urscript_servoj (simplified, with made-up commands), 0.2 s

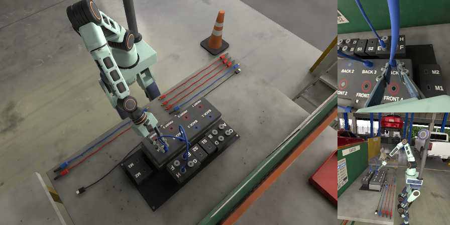R joints 58 31 35 119 54 12 -98, 558 -156 169, 59 16 -79, 26 -97 0, 20. Torso joints 380. Base. Camera 881 -370 1161, -39 31 -87, 63 78 -1
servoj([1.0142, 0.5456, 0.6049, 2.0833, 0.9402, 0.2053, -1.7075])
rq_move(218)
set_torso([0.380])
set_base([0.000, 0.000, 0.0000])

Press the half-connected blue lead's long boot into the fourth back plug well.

servoj([1.0102, 0.5737, 0.6057, 2.0777, 0.9378, 0.1904, -1.7140])
rq_move(236)
set_base([0.000, 0.000, 0.0001])
